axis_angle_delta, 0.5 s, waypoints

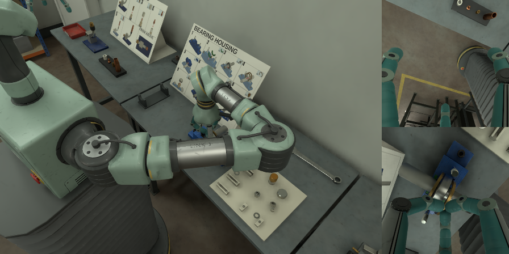R 412 -240 89, 5 -4 -100, -98 18 -6, 2, tips 0 -11 132, 7 4 131, -7 4 131. L 378 555 324, 0 0 -100, 65 -76 0, 142, tips 0 82 147, 71 -41 147, -71 -41 147. Base. Camera -93 -565 792, 52 41 -75, 62 -78 0

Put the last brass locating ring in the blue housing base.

right position: 0.2 -0.1 -1.0; rotation: 0.27 0.96 0.00 1.8; gripper: 0.0; thumb: 0.0 0.6 -0.5; index: -0.2 -0.6 -0.3; middle: 0.2 -0.5 -0.2
left position: 0.0 0.0 0.0
base: 0.0 0.0 0.0
